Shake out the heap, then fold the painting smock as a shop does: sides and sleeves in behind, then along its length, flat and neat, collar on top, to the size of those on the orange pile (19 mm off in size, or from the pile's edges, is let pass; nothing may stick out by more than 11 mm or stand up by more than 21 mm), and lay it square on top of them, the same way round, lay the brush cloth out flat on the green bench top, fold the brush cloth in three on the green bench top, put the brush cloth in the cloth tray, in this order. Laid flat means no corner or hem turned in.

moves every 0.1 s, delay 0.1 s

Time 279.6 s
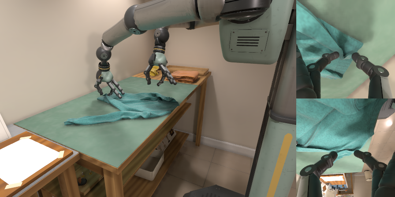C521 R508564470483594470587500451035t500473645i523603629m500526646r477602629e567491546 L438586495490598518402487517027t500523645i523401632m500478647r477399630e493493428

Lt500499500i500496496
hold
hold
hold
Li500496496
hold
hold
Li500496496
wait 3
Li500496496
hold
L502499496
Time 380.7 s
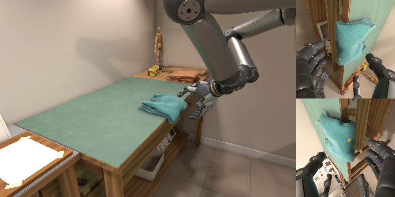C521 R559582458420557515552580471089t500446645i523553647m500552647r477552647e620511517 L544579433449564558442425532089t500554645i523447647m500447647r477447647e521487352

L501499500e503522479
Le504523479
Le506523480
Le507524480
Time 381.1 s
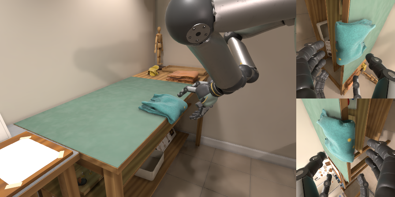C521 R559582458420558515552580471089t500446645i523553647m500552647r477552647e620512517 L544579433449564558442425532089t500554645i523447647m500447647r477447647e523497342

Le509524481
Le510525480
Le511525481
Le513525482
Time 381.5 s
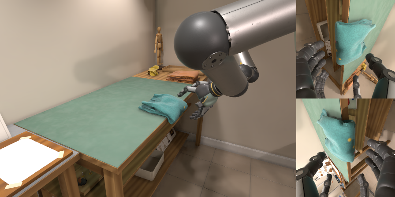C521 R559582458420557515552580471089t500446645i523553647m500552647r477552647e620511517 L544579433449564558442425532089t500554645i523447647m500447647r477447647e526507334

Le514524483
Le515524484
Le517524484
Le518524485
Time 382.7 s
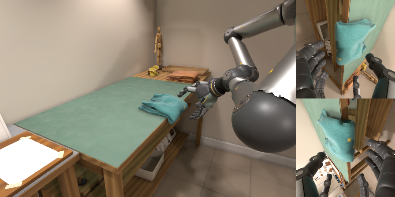C521 R559582458420557515552580471089t500446645i523553647m500552647r477552647e620512517 L544579433449564558442425532089t500554645i523447647m500447647r477447647e550537315

R498516502501499504500e515522499 L498520500504500506500
R497517501502499504500e516522498 L499521500504500506500
R498516501502500503500e516520497 L500519500504500506500
R499516502501500503500e517518497 L499519499504500506500
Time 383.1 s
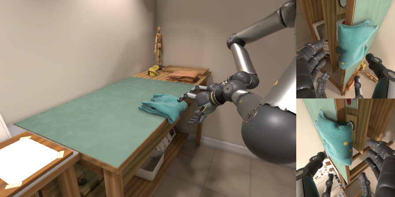C521 R557588459417553515548583473089t500446645i523553647m500552647r477552647e626521516 L543587433445557561448420529089t500554645i523447647m500447647r477447647e555542316

R496512504501499503500e516514500 L495515502503500505500
R489505506501499503500e514507502 L490506506502500504500
R485501508501500503500e512505502 L486501509502500503500
R485500508502500503500e511505501 L485499509502500503500
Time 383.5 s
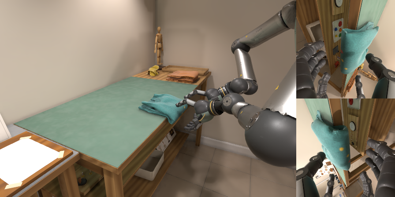C521 R555593460415550516545586475089t500446645i523553647m500552647r477552647e632527515 L541593434442551563454415525089t500554645i523447647m500447647r477447647e557544317

R486500508502500503500e511506501 L485499508501500503500
R487500509501500503500e511505501 L485499508501500503500
R486499509501500503500 L486500508502501503500
R486499508502500503500 L486501508502500502500
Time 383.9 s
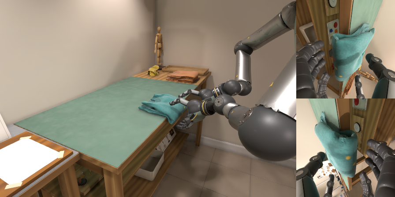C521 R547594465412545518541588477089t500446645i523553647m500552647r477552647e637529515 L533593438439546565458412523089t500554645i523447647m500447647r477447647e555544320

R485499508502499503500 L486501508501500502500
R486499507501499503500 L486499508502500503500
R490496505501500502500 L490496505
R497492501 L497492502501500501500
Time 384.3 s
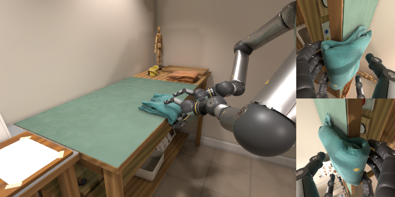C521 R540594469410540518537591480089t500446645i523553647m500552647r477552647e636529515 L526593442437542566462410520089t500554645i523447647m500447647r477447647e554544323

R501488499501500501500 L500488500500500501500
R501488500 L501488499500500501500
R500488500500500501500 L501488499
R500488500500500501500 L501489500501500501500
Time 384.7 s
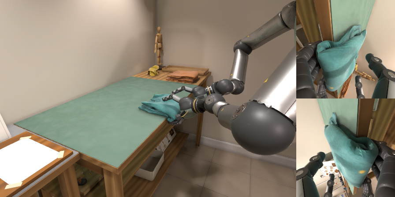C521 R540590469410539519536591481089t500446645i523553647m500553647r477553647e636528516 L525589443437540566463409520089t500554645i523447647m500447647r477447647e553543323

R501491500 L500492500
L501496499
hold
R501499499
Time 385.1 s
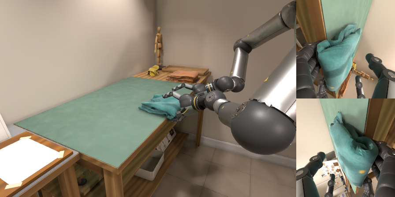C521 R539587469410539519535592481089t500446645i523553647m500553647r477553647e636527517 L525586443437539567463409519089t500554645i523447647m500447647r477447647e552542322

hold
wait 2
R501499500 L501500501
hold
hold
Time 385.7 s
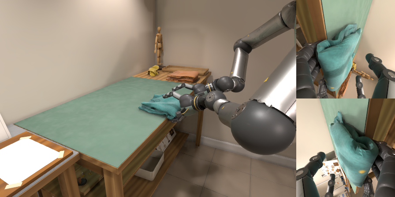C521 R539587469410539519535592481089t500446645i523553647m500553647r477553647e636527517 L525586443437539567463409519089t500554645i523447647m500447647r477447647e552542322

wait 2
R504499498 L503498497
R506498496 L506497496
R507498496 L507497496
R507497496 L507497496
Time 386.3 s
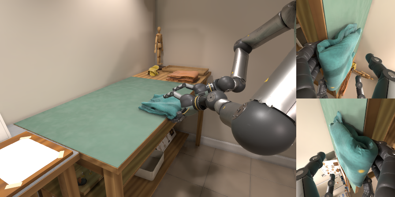C521 R541586469410539519535592481089t500446645i523553647m500553647r477553647e636527517 L526586442437539567463409519089t500554645i523447647m500447647r477447647e553542322

R507497496 L508497496
R507497496 L507497497
R506496497 L505497497
R505495498 L504495498
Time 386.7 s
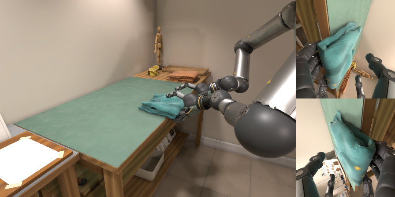C521 R543585467410539519535592481089t500446645i523553647m500553647r477553647e637528516 L529585441437539567463409519089t500554645i523447647m500447647r477447647e554543321

R504494498 L504493498
R503493498 L503493498
R503493498 L503494498
R503494498 L503494499
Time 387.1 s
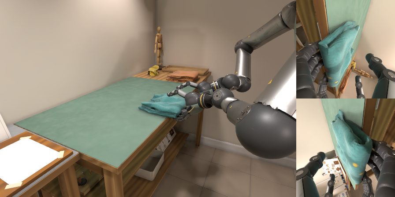C521 R545583466410539519535592481089t500446645i523553647m500553647r477553647e638528517 L530583440437539567463409519089t500554645i523447647m500447647r477447647e554543320

R503494498 L503494499
R503494498 L503494499
R502496499
hold
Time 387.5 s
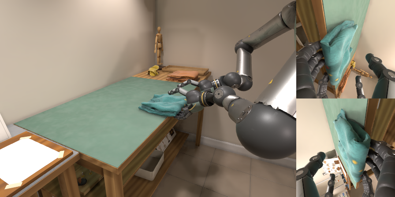C521 R546581466410539519535592481089t500446645i523553647m500553647r477553647e638528517 L531581440437539567463409519089t500554645i523447647m500447647r477447647e554543320

hold
R501499499
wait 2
R501503499
R502507499500500501500
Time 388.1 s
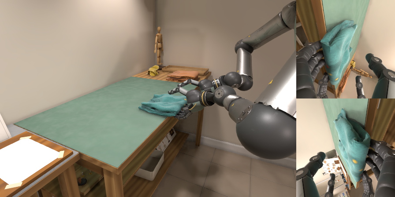C521 R546581466410539519535592481089t500446645i523553647m500553647r477553647e638528517 L531580440437539567464409519089t500554645i523447647m500447647r477447647e554543320

R502508499
R502509500501500501500
R502509500e506509496
R501508500
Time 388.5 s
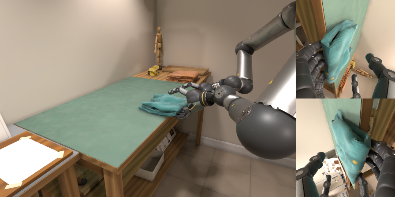C521 R546585466409537519534592481089t500446645i523553647m500553647r477553647e638530516 L531580440437539567463409519089t500554645i523447647m500447647r477447647e554543320

R497505502
R493501504500500501500
R491500505501500501500
R490500505501500501500
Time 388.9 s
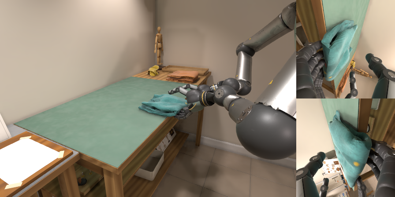C521 R544587467409536519533593481089t500446645i523553647m500553647r477553647e640531515 L531580440437539567463409519089t500554645i523447647m500447647r477447647e554543320

R491499505
R492499505
R495499503
R499500501
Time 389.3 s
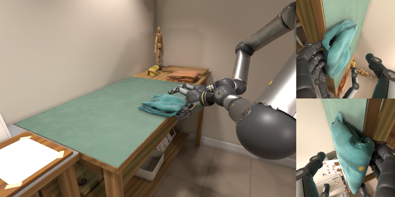C521 R540587469409536520532593482090t500446645i523553647m500553647r477553647e638530515 L531580440437539567464409519089t500554645i523447647m500447647r477447647e554543320

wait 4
R500499500i500499500
hold
hold
hold
R503499498i500498500
R505498497
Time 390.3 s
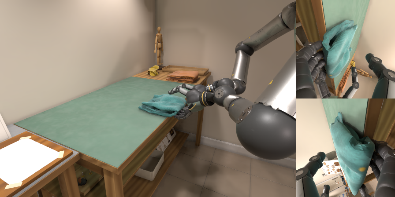C521 R540587469409536520533593482090t500446645i523554647m500553647r477553647e638530516 L531580440437539567464409519089t500554645i523447647m500447647r477447647e554543320

R507498496500500500500i500499500
R508498496
R507498496500500499500
R507497496
